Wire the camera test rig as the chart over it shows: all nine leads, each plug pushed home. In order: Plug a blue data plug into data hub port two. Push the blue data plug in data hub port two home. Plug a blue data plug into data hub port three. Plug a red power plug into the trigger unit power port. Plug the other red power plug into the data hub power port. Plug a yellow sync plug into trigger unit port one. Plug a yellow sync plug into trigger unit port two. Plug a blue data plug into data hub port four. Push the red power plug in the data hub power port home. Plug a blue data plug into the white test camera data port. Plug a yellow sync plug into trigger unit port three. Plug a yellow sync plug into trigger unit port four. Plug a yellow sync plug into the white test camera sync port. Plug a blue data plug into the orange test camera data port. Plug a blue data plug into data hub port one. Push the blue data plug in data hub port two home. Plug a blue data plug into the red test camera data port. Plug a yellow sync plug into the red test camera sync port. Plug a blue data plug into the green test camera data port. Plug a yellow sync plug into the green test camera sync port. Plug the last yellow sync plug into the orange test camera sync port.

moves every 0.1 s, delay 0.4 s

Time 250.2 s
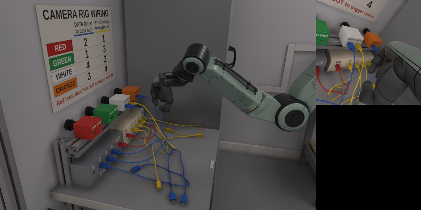C521 R501586457486599510449484585011t522535629i523578631m508552589r487548580e603578430

R512506454499467495500
R512506454499467495500
R511506454498468495500
R511508456498469495500
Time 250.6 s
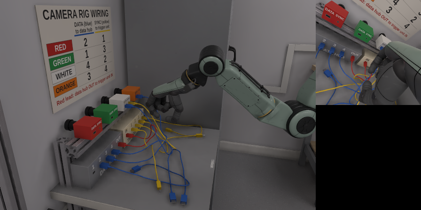C521 R505589437491599507414489549011t522535629i523578631m508552589r487548580e610583428

R508515463498475496500
R505524471498482497500
R502533481498490498500
R499540488
